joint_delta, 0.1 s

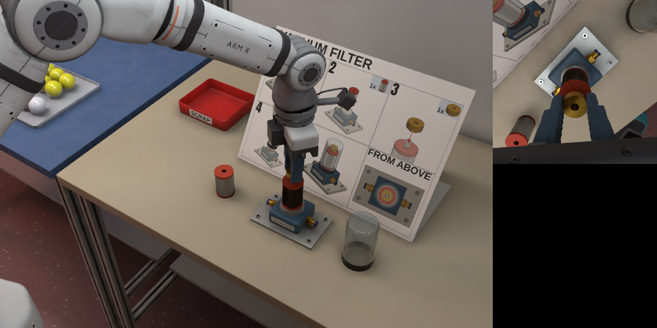R joints 46 42 81 0 56 -167, 499 -448 138, 0 0 -100, -86 -52 0, 24. Torso joints 544. Base. Camera -204 -594 799, 71 24 -67, 29 -96 -3

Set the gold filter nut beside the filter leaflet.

R501491497500511498476 B500500500
